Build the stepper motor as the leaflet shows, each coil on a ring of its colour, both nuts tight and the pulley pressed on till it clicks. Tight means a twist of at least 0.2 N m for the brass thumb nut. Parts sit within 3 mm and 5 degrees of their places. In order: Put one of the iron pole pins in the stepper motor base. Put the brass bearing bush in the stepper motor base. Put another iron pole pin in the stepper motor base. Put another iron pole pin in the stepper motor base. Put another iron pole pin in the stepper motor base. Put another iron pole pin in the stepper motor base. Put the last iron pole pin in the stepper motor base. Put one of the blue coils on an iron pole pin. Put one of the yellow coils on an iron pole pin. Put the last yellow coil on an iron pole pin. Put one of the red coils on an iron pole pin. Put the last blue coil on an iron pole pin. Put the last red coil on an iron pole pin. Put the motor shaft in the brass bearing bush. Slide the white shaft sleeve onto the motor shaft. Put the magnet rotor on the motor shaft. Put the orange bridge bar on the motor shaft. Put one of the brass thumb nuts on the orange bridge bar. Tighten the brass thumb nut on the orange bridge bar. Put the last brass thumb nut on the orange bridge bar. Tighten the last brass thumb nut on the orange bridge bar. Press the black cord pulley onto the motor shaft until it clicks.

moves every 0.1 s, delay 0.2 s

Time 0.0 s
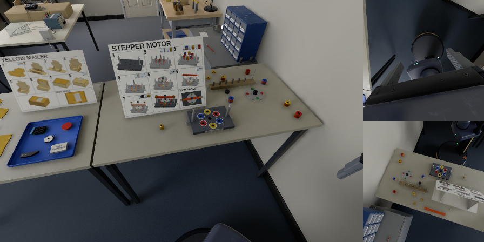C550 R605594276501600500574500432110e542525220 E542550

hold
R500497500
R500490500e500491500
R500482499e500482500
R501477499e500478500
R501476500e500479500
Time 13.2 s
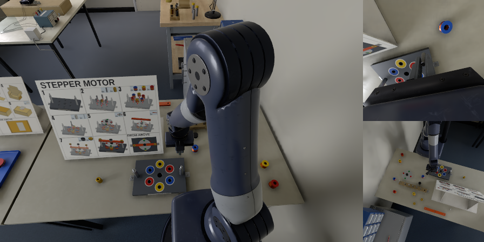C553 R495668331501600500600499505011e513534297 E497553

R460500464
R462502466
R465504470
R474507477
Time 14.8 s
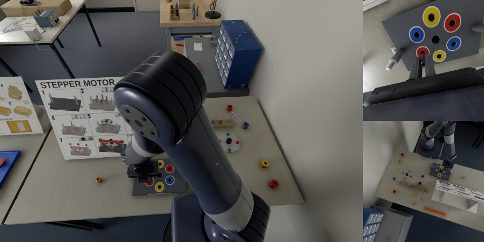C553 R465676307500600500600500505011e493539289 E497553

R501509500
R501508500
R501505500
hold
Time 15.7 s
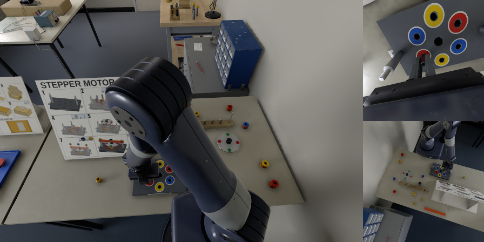C553 R465681307500600500600500505011e490542291 E497553

R501499500
R501494500
R501484500
R498477495
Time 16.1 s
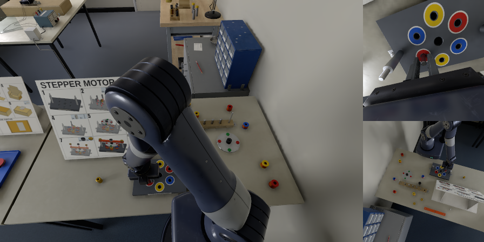C553 R465680307500600500600500505021e490542291 E497553

R492474485
R482479477500500500515
R470490474
R460499482
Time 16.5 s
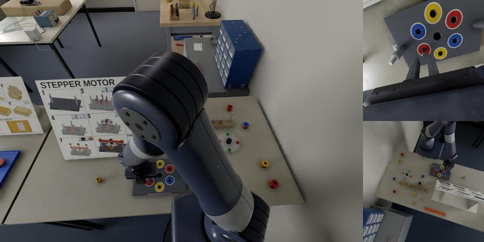C553 R462671303500600500600500505021e496536283 E497553

R454502495
R451501506
R452501512
R453501514
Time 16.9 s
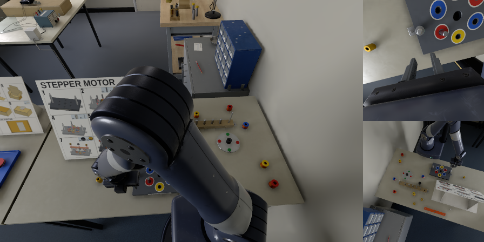C553 R443670298501600500600499506036e486541281 E497553

R452501515
R454503516
R457505515
R466507512
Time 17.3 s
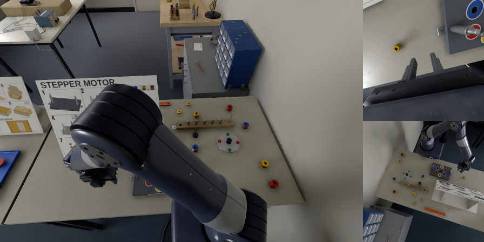C553 R422671304501600500600499505036e475551284 E497553

R477510508
R488510504
R496507502
R500503500
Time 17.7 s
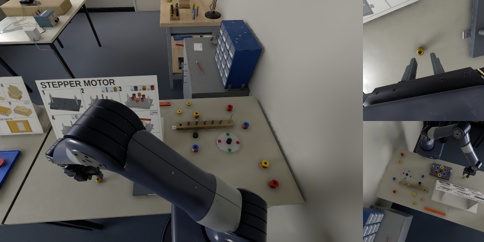C553 R409675309501600500600499505036e469560287 E497553

hold
hold
hold
R501507500
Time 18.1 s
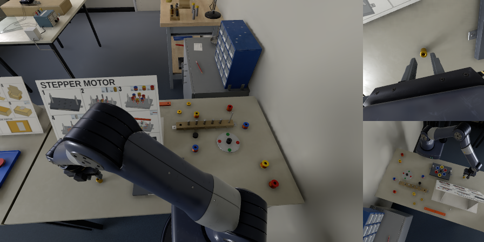C553 R409676309500600500600500505036e468560287 E497553

R502515501
R502518501
R501516500
R501511500
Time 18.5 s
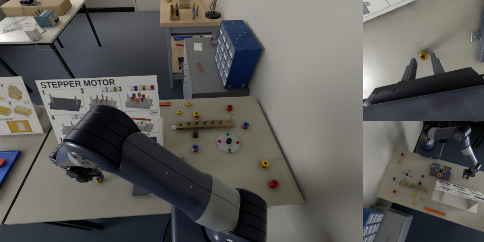C553 R409681309500600500600500506036e466563288 E497553

R501505500
R501501500
hold
R501499500500500500477
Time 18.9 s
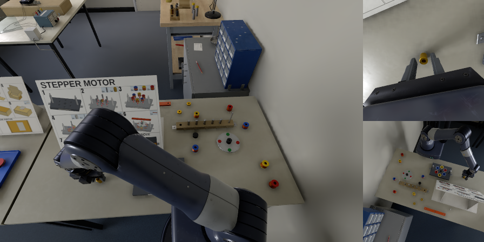C553 R409685309500600500600500506036e465565288 E497553

hold
hold
hold
hold
hold
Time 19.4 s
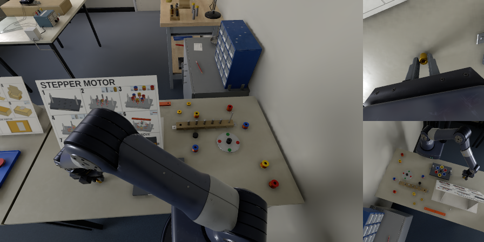C553 R409685309500600500600500506020e465565288 E497553

R501494500
R502484500500500500490
R512476503
R527474509
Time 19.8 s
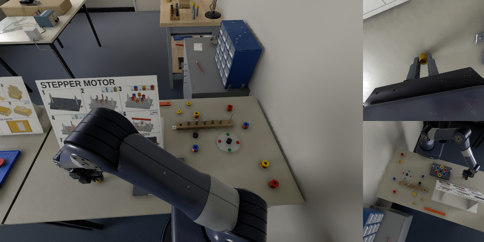C553 R409682309500600500600500506019e466563288 E497553

R540481514
R546492516
R550499517
R551501517500500500500
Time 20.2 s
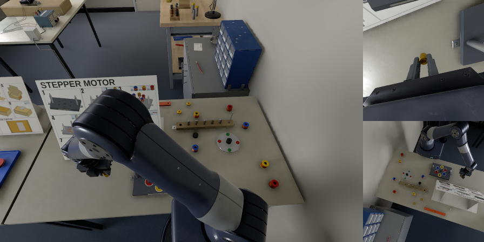C553 R424674315500600500600500506019e476553290 E497553

R552502517
R552502515
R552501511
R553501506
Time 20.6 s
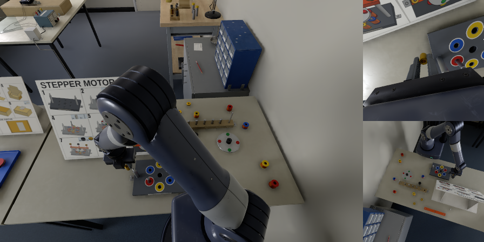C553 R446675322500600500600500506019e486546295 E497553

R551501497
R546501487
R537501482
R525500482
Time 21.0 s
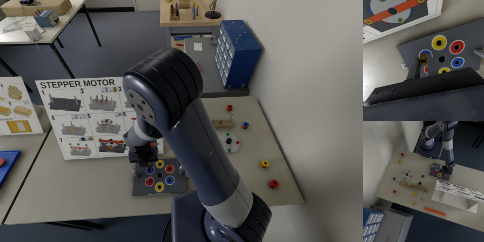C553 R468676320500600500600500506019e496541296 E497553

R515499486
R508500491
R504500496
hold
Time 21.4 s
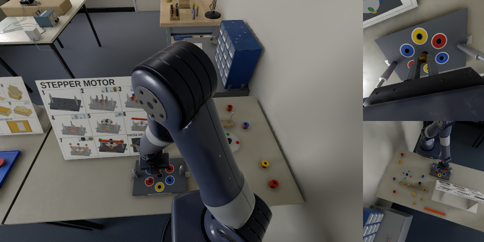C553 R475676314500600500600500506019e498538295 E497553

hold
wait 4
R502504500
R502508500
R502509500
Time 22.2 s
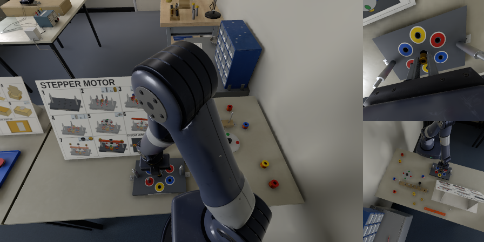C553 R476677314500600500600500506019e498539295 E497553

R501508500
R501508500
R501509499
R501508500
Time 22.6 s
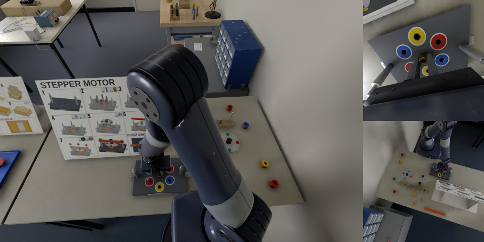C553 R476681314500600500600500506019e495542297 E497553

R501505500
hold
hold
R501500500500500500510
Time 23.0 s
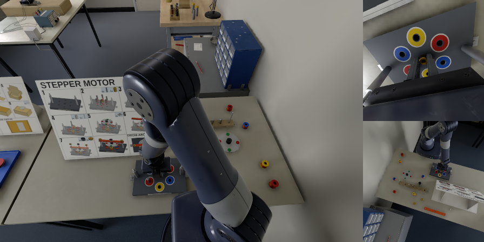C553 R476684314500600500600500506019e493543299 E497553

R501500500500500500509
hold
hold
R501497500
R501489500
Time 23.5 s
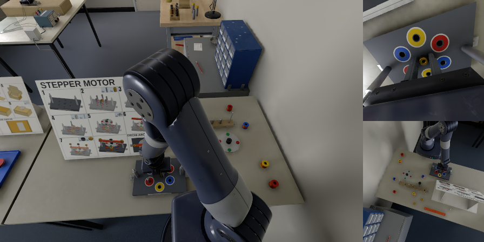C553 R476684314500600500600500506028e493544299 E497553

R502480500
R504470502
R509466507
R520475518
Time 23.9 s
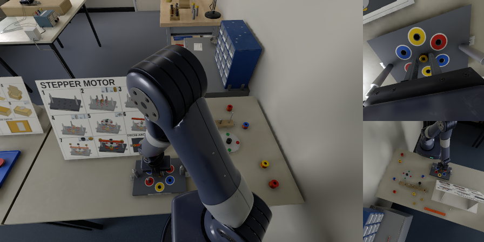C553 R476678315500600500600500506028e500538294 E497553

R532487528
R537495534
R536497535500500500500
R535497537
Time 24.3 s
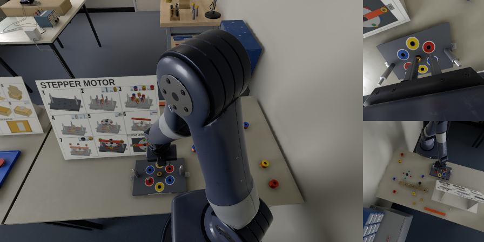C553 R486668324500600500600500505028e511534295 E497553

R533496540
R528496543
R522496545
R517497547
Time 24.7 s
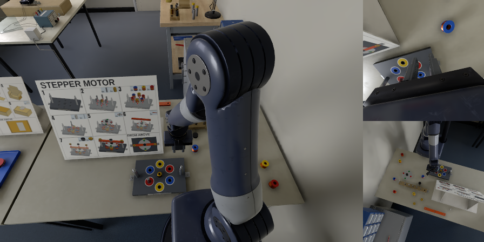C553 R501667340500600500600500505028e519535303 E497553

R513497549
R509497549
R506497549
R504499546
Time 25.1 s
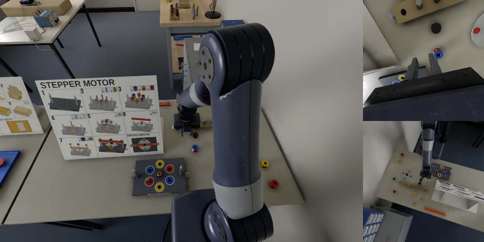C553 R508666361500600500600500506028e522540313 E497553

R504502542
R503506530
R502509518
R501507508
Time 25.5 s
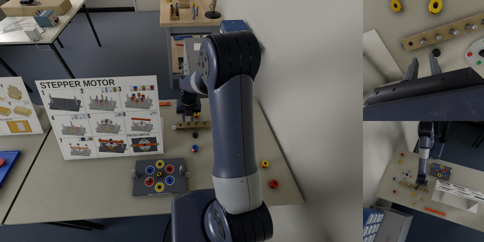C553 R510666380500600500600500506028e523548323 E497553

R501504502
hold
hold
hold
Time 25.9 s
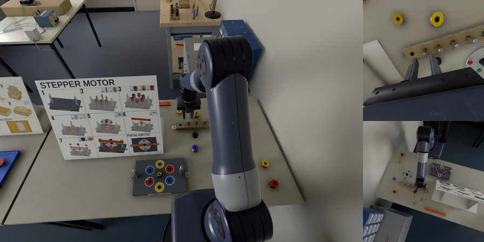C553 R510669384500600500600500506028e522550325 E497553

R500500499
R501501499
R502506499
R504512498
